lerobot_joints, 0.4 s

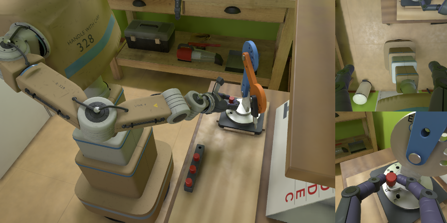R joints 70 20 -81 64 -29 5 155, 585 -18 91, 42 74 -53, 87 -50 -1, 14, tips 0 -15 146, 0 15 147. L joints 149 -3 -129 74 -73 66 -114, 392 119 363, 0 0 -100, 0 -100 0, 126, tips 0 75 146, 0 -74 147. Torso joints 526. Base. Camera 633 -709 788, -26 62 -74, 95 29 -9
{"right_j1.pos": 70.0, "right_j2.pos": 20.0, "right_j3.pos": -81.3, "right_j4.pos": 64.3, "right_j5.pos": -28.7, "right_j6.pos": 5.3, "right_j7.pos": 155.2, "right_grip.pos": 11, "right_thumb_x.pos": 0.0, "right_thumb_y.pos": -15.5, "right_thumb_z.pos": 145.9, "right_index_x.pos": 0.0, "right_index_y.pos": 15.3, "right_index_z.pos": 147.0, "left_j1.pos": 149.0, "left_j2.pos": -3.5, "left_j3.pos": -128.7, "left_j4.pos": 73.8, "left_j5.pos": -72.6, "left_j6.pos": 66.4, "left_j7.pos": -113.7, "left_grip.pos": 100, "left_thumb_x.pos": 0.0, "left_thumb_y.pos": 74.6, "left_thumb_z.pos": 146.0, "left_index_x.pos": 0.0, "left_index_y.pos": -74.1, "left_index_z.pos": 146.5, "t1.pos": 526.5, "forward.pos": 0.0, "left.pos": 0.0, "turn_left.pos": 0.0}

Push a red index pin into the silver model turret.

{"right_j1.pos": 68.1, "right_j2.pos": 18.6, "right_j3.pos": -81.8, "right_j4.pos": 61.1, "right_j5.pos": -27.1, "right_j6.pos": 6.6, "right_j7.pos": 153.0, "right_grip.pos": 0, "right_thumb_x.pos": 0.0, "right_thumb_y.pos": -4.4, "right_thumb_z.pos": 141.3, "right_index_x.pos": 0.0, "right_index_y.pos": -3.4, "right_index_z.pos": 139.1, "left_j1.pos": 149.0, "left_j2.pos": -3.5, "left_j3.pos": -128.7, "left_j4.pos": 73.8, "left_j5.pos": -72.6, "left_j6.pos": 66.4, "left_j7.pos": -113.7, "left_grip.pos": 100, "left_thumb_x.pos": 0.0, "left_thumb_y.pos": 74.6, "left_thumb_z.pos": 146.0, "left_index_x.pos": 0.0, "left_index_y.pos": -74.1, "left_index_z.pos": 146.5, "t1.pos": 526.5, "forward.pos": 0.0, "left.pos": 0.1, "turn_left.pos": 0.0}
